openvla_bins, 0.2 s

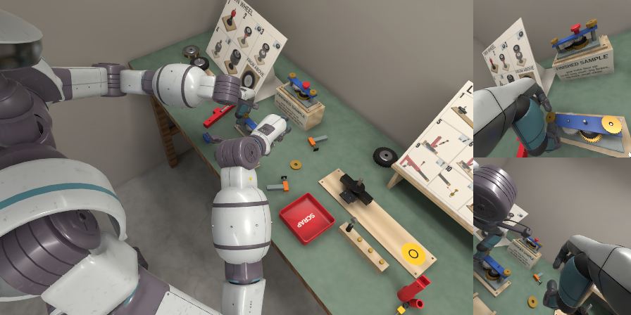R 124 -54 1044, 31 26 91, 58 -81 3, 15, tips 24 33 133, 25 84 135, 9 54 93. L 32 -157 1299, 1 61 79, -36 74 -57, 15, tips 24 -33 133, 26 -83 135, 9 -54 93. Base. Camera 1855, 0 -60 -80

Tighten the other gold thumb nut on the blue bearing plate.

128 128 128 128 128 128 32 128 128 128 128 128 128 128 128 128 128 128 128 129 111 106 32 128 128 128 128 128 128 128 128 128 128 128 128
